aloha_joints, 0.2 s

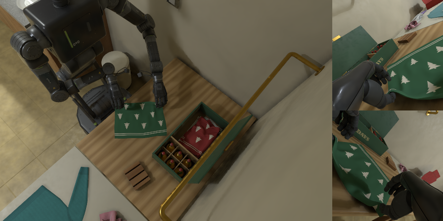R joints 6 6 -70 103 -51 -104 79, 301 -29 818, 26 -26 -93, 87 -36 35, 30, tips 15 24 125, 21 69 125, 4 69 125, -12 70 122, -28 71 109. L joints 14 38 -40 98 42 -26 -1, 459 133 817, 26 -25 -93, -77 53 -36, 30, tips 15 -25 125, 21 -69 125, 4 -69 125, -12 -69 121, -28 -71 110. Torso joints 381. Base. Camera 849 -337 2052, -23 35 -91, 74 67 7
[0.239, 0.662, -0.697, 1.704, 0.725, -0.458, -0.009, 0.31, 0.015, -0.025, 0.125, 0.021, -0.069, 0.125, 0.004, -0.069, 0.125, -0.012, -0.069, 0.121, -0.028, -0.071, 0.110, 0.106, 0.106, -1.216, 1.795, -0.891, -1.817, 1.381, 0.31, 0.015, 0.024, 0.125, 0.021, 0.069, 0.125, 0.004, 0.069, 0.125, -0.012, 0.070, 0.122, -0.028, 0.071, 0.109, 0.381, 0.000, 0.000, 0.000]

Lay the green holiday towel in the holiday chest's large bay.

[0.211, 0.665, -0.676, 1.729, 0.699, -0.465, 0.009, 0.32, 0.015, -0.024, 0.125, 0.021, -0.070, 0.125, 0.004, -0.070, 0.125, -0.012, -0.070, 0.121, -0.028, -0.072, 0.110, 0.096, 0.116, -1.223, 1.817, -0.894, -1.818, 1.379, 0.31, 0.015, 0.024, 0.124, 0.021, 0.070, 0.125, 0.004, 0.069, 0.125, -0.012, 0.071, 0.122, -0.028, 0.072, 0.109, 0.381, 0.000, 0.000, 0.000]
